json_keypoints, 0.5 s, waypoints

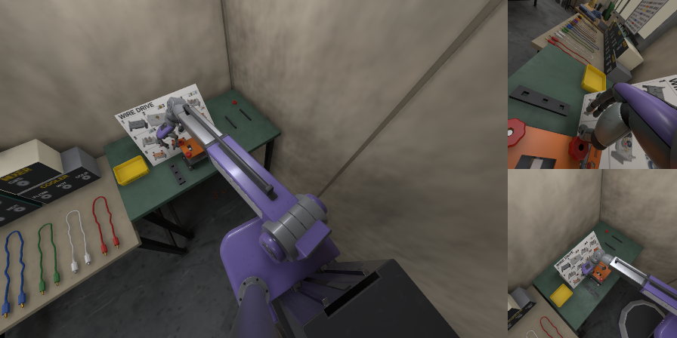R 707 265 126, 0 0 -100, 13 99 -1, 27, tips 20 27 121, 24 69 123, 5 69 122, -8 29 70, -17 31 62. Base. Camera 15 141 826, 45 -23 -86, -46 -89 0
{"arm": {"points": [707.7, 265.7, 246.0, 704.1, 242.0, 126.2, 710.0, 288.4, 125.9], "thumb": [20.4, 27.4, 121.3], "index": [23.7, 69.3, 122.6], "middle": [5.3, 69.3, 122.3], "ring": [-8.1, 29.5, 70.3], "little": [-17.3, 31.0, 61.8]}, "base": [0.0, 0.0, 0.000]}

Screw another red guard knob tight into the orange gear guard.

{"arm": {"points": [711.0, 225.0, 244.3, 713.5, 201.0, 124.3, 707.5, 248.7, 124.3], "thumb": [13.7, 25.5, 121.1], "middle": [6.3, 69.3, 122.3], "ring": [-8.1, 29.5, 73.3], "little": [-17.3, 31.0, 64.8]}, "base": [0.3, 0.0, -0.001]}
